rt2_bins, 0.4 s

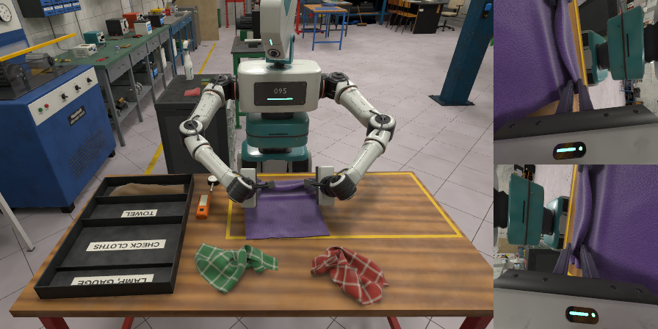R 367 -92 856, -82 22 -53, 54 0 -84, 23. L 359 99 855, -82 -23 -53, -54 0 84, 12. Base. Camera 1299 -106 1535, -85 -2 -53, -1 100 -2

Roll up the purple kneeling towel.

0 139 128 134 128 125 128 177 138 127 135 128 125 128 197 128 128 128
